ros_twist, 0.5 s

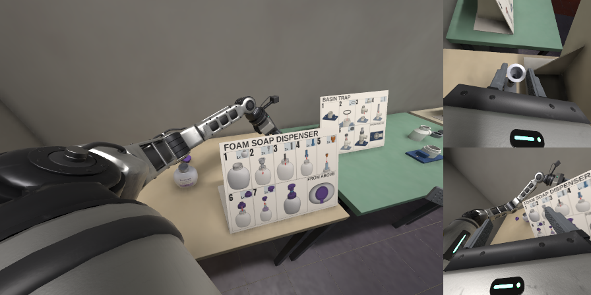R 323 -73 378, 12 99 -7, 90 -14 -40, 110. L 641 228 174, 56 -53 -64, -69 -72 0, 40. Base. Head 43 40. Camera 102 58 527, 56 53 -64, 68 -73 0

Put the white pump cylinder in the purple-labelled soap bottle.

right_twist: {linear: {x: 0.000, y: 0.000, z: 0.000}, angular: {x: 0.00, y: 0.00, z: 0.00}}
right_gripper: {position: 0.110}
left_twist: {linear: {x: -0.003, y: 0.003, z: 0.132}, angular: {x: 0.00, y: 0.00, z: 0.01}}
left_gripper: {position: 0.037}
cmd_vel: {linear: {x: 0.000, y: 0.000}, angular: {z: 0.000}}
head: {pan: 0.00, tilt: 0.00}
